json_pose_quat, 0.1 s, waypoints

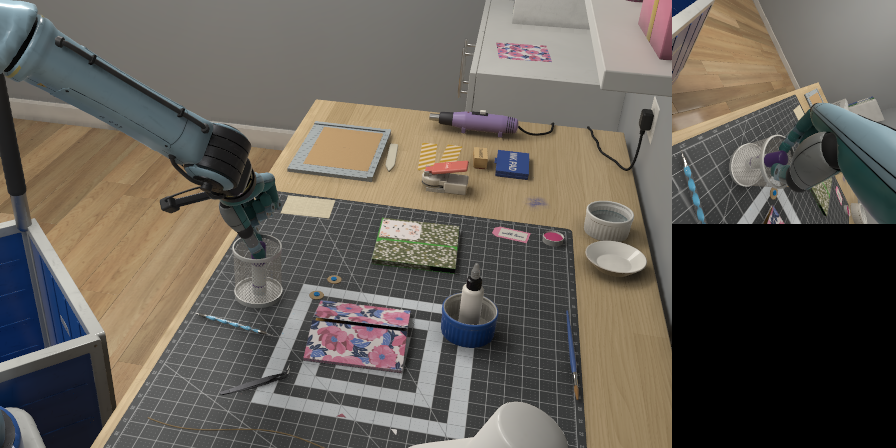R 233 517 104, 13 30 -95, -92 39 0, 9, tips 18 38 148, 18 76 148, 7 54 74, -12 51 67, -26 50 60. Camera 1239 8 814, -72 47 -51, 54 84 3
{"arm": {"position": [0.233, 0.517, 0.104], "rotation": [0.139, -0.543, 0.823, 0.089], "gripper": 0.009, "thumb": [0.018, 0.038, 0.148], "index": [0.018, 0.076, 0.148], "middle": [0.007, 0.054, 0.074], "ring": [-0.012, 0.051, 0.067], "little": [-0.026, 0.050, 0.060]}}

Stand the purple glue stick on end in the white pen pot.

{"arm": {"position": [0.233, 0.518, 0.105], "rotation": [0.138, -0.547, 0.821, 0.090], "gripper": 0.000, "thumb": [0.019, 0.041, 0.147], "index": [0.019, 0.073, 0.148], "middle": [0.008, 0.053, 0.075], "little": [-0.025, 0.048, 0.062]}}
